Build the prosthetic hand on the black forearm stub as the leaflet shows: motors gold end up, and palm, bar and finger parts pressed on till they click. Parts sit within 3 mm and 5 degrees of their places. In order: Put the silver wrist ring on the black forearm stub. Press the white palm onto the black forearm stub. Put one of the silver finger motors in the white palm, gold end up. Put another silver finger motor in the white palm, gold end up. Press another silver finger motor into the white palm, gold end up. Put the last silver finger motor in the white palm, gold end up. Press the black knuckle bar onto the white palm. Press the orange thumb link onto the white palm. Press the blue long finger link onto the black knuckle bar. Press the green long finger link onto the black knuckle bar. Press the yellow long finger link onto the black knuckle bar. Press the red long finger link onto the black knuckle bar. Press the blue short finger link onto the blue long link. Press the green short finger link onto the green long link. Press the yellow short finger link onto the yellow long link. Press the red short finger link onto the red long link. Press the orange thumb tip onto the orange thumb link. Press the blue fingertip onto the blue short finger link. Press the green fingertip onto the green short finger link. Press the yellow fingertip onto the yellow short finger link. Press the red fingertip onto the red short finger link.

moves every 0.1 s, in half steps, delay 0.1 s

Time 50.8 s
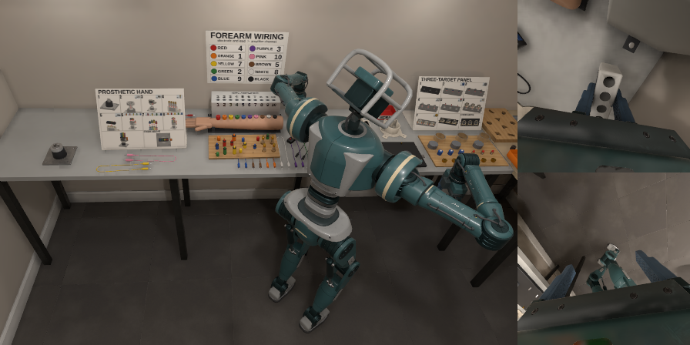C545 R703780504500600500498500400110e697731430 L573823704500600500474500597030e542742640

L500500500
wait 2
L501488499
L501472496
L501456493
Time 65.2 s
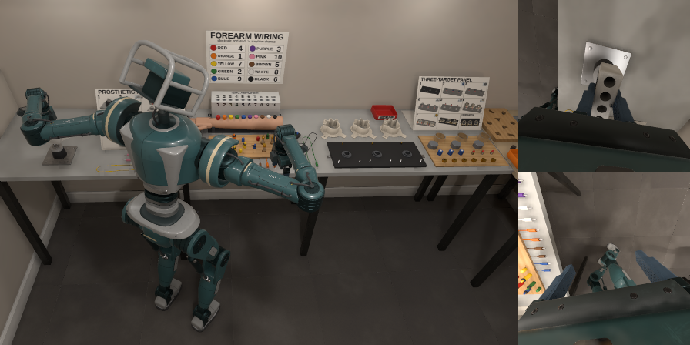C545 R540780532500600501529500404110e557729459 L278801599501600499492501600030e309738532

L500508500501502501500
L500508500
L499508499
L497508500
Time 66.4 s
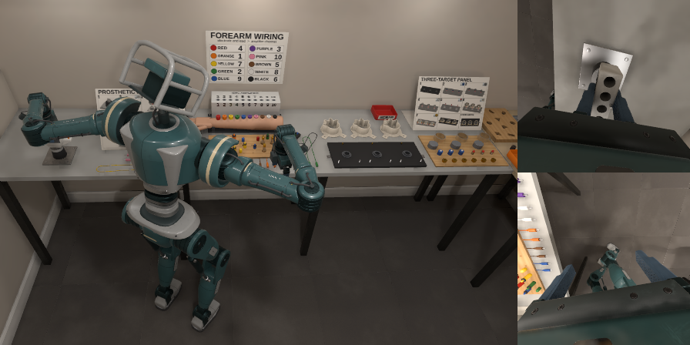C545 R540780532500600501530500404110e557729459 L278806599499600500493500600030e309739532

L503506500
L500498500500500500500
L503498500
hold
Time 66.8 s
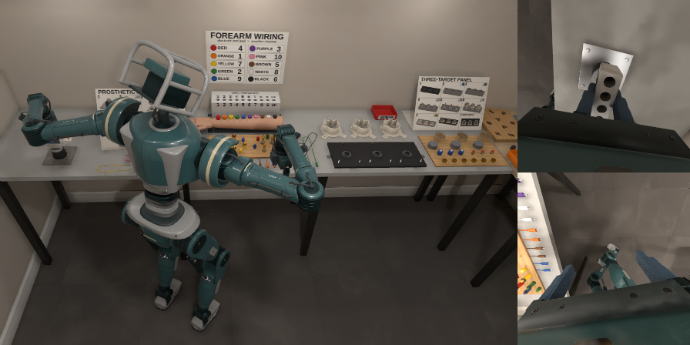C545 R540780532500600500530500404110e557729459 L278807599500600500493500600030e309739532

hold
hold
hold
L504496501500500500500
hold
L504494501
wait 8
L504496501500500500516
L504498501
hold
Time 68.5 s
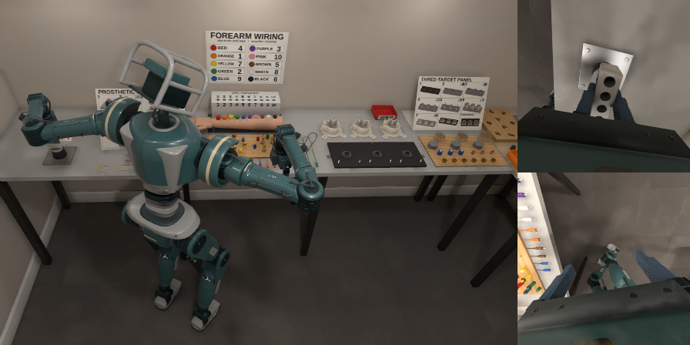C545 R540780532500600501529500404110e557729459 L278807600500600500493500600035e309739532

L500500500
L500494500
L500486500
L499476499
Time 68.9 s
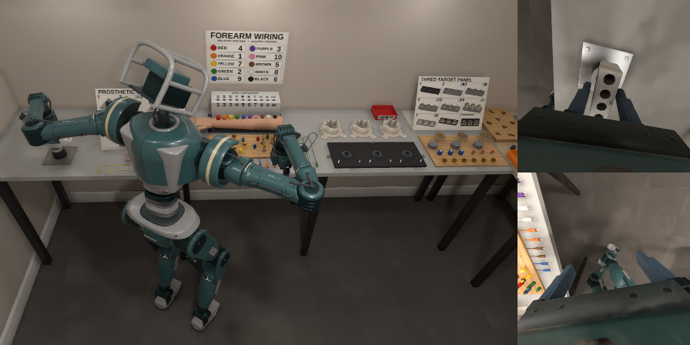C545 R540780532500600501529500404110e557729459 L278806600500600500493500600046e309739532

L499470499
L499464499
L500462497
L500460500e500492497
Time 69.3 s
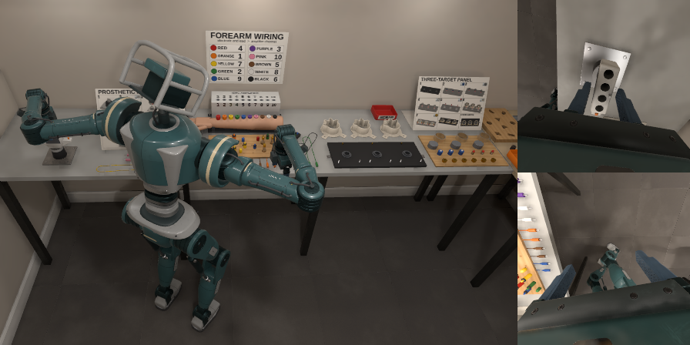C545 R540780532500600501529500404110e557729459 L278800599500600500493500600046e309736531

L501460501
L501464501
L500468500
L500476500
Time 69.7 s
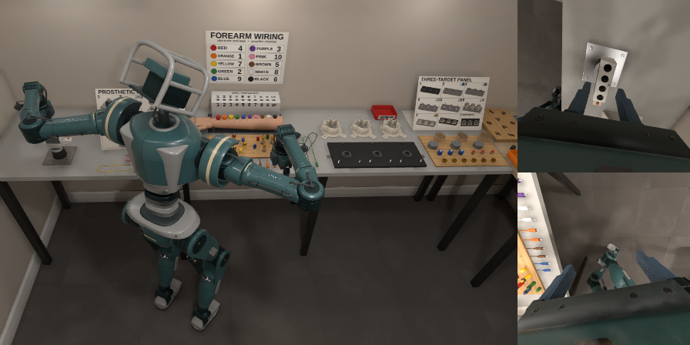C545 R540780532500600501530500404110e557729459 L278792600500600500493500600046e309734531

L499484501
L497492500
hold
L500500500
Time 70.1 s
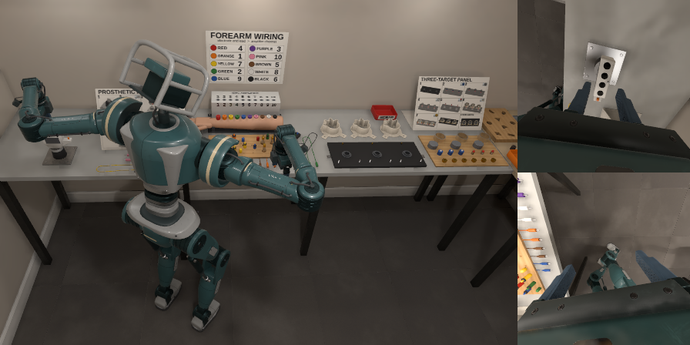C545 R540780532500600500530500404110e557729459 L278788600500600500493500600046e309733531

hold
hold
Re501514501 L514498506500500500490e500510500
L530494513
L551490520
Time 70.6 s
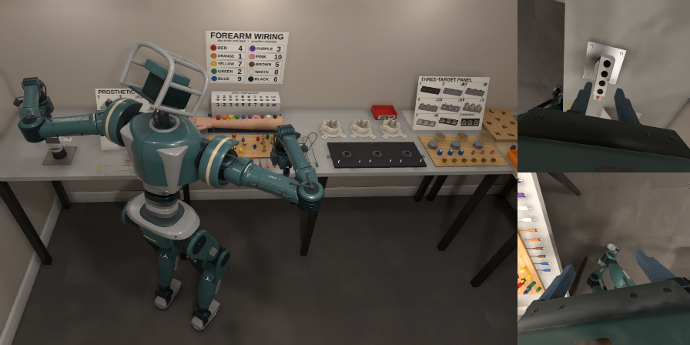C545 R540780532500600501529500404110e557730459 L280788600500600500493500600037e309733531

L565488526
L578488530e499502510
L585486534
L589486536
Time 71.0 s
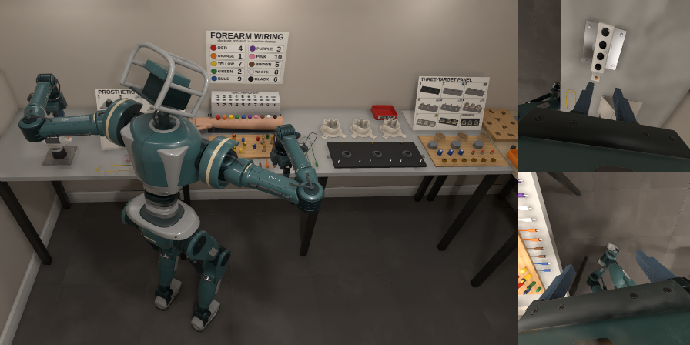C545 R540780532500600501529500404110e557731460 L294785606500600500492500600036e309733532

L590488532
L592488530e496502530
L593490529
L593490529
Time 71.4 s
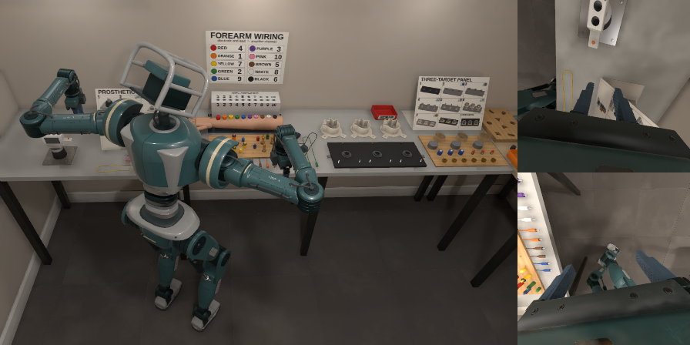C545 R540780532500600500530500404110e557731460 L314782613500600500492500600036e308733537

L592490527
L590496523e500502548
L589500522
L590502520
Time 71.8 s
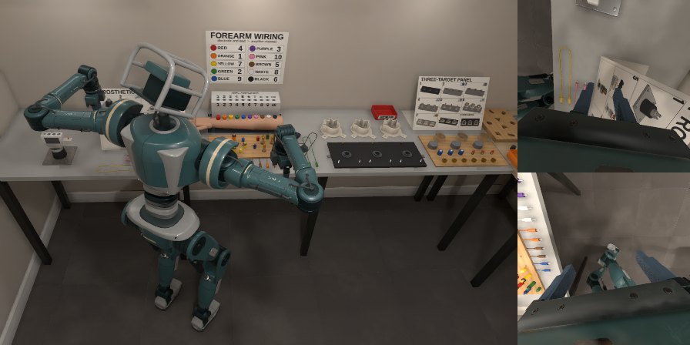C545 R540780532500600501529500404110e557731460 L334781618500600500492500600036e308732547

L593502520
L593500520
L595500519
L597502516
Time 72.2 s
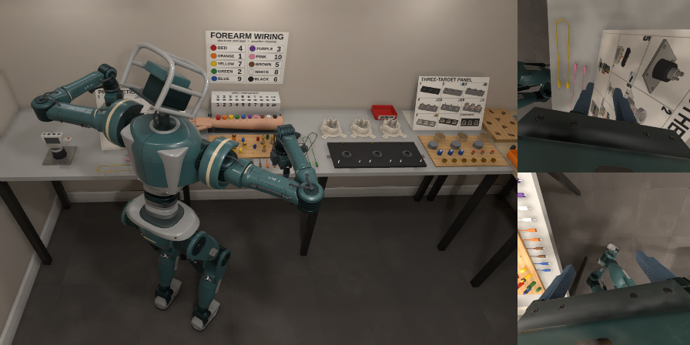C545 R540780532500600501529500404110e557731460 L354781622500600500492500600036e309731560

L596502515
L596504512
L596506509
L596508509
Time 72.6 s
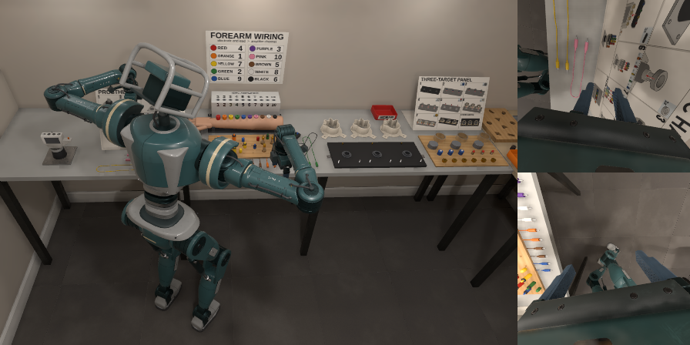C545 R540780532500600501530500404110e557731460 L374782625500600500492500600036e314731577

L596510512
L595510511e555496578
L595512508
Re500498500 L595514508e566496570
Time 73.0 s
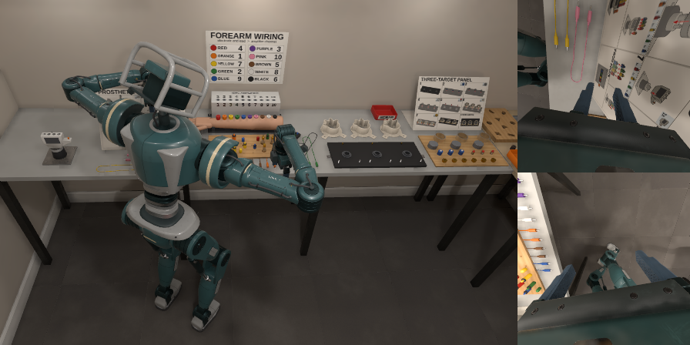C545 R540780532500600501529500404110e557731460 L395784627500600500492500600036e325731595

L595516505
L598512505501502499500
L595514502
L595514502
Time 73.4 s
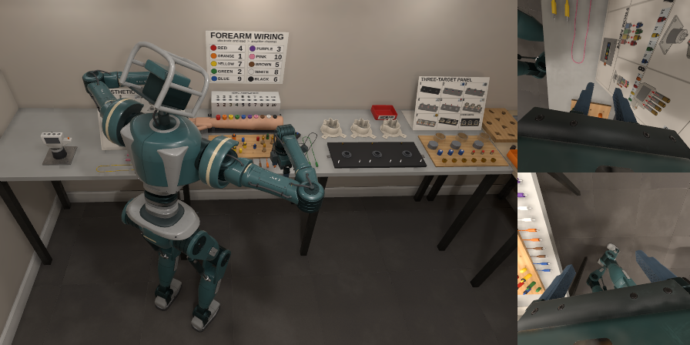C545 R540780532500600500529500404110e557730460 L416787628500600500493500600036e341731609

L592514502e582502543
L593512503
L593510506
L595512505500502500500
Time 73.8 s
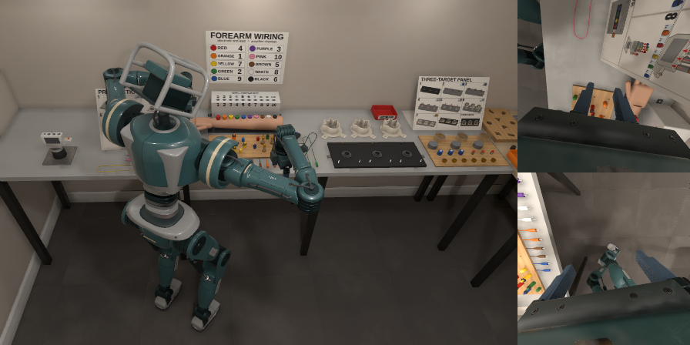C545 R540780532500600501529500404110e557731460 L436790628500600500493500600036e359732619

L593512503
L589512502
L579510501
L562508500
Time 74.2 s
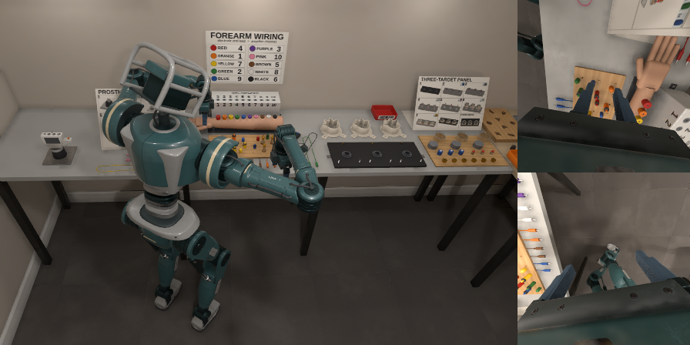C545 R540780532500600501529500404110e557731460 L455792629500600500494500600036e379734623

L542506500
L521504502
hold
L500500500
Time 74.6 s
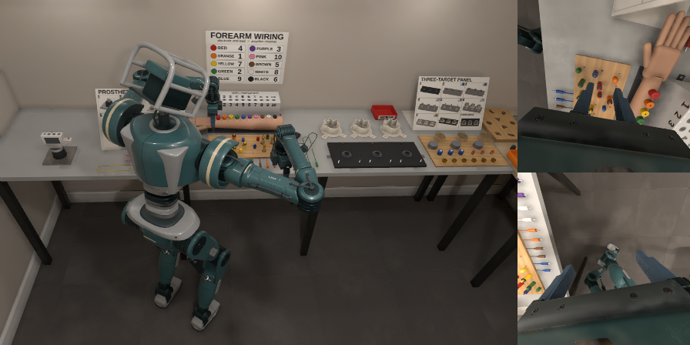C545 R540780532500600501530500404110e557731460 L463794629500600500494500600036e388735623

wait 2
B501498500
B504493500
L501500499500502500500 B507488500
B510483500
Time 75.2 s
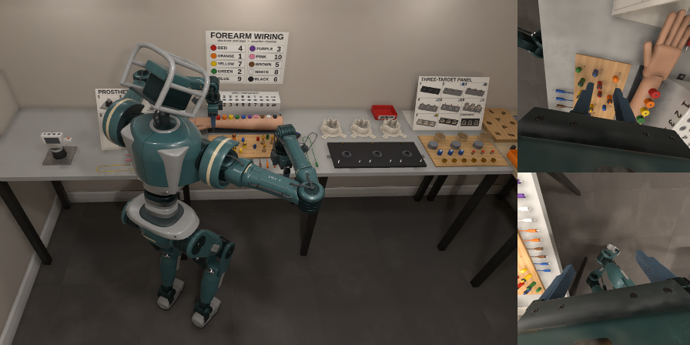C545 R541780532500600501530500404110e558731460 L464793629500600500494500600036e389735623

B512478501
B514474501
B516471501
B518468500
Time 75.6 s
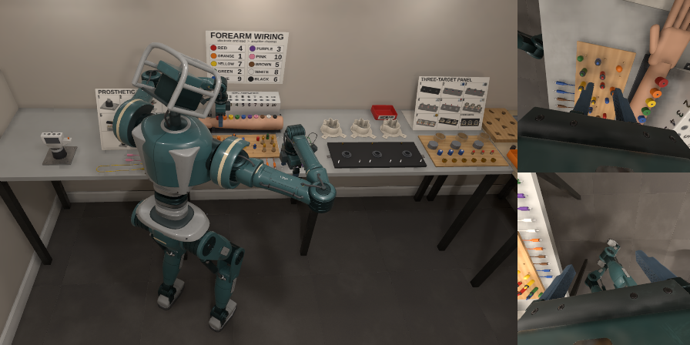C545 R551780533500600501530500405110e568731460 L474793629500600500495500600036e399735623

B519465501
B520464501
B520463501
B521462500
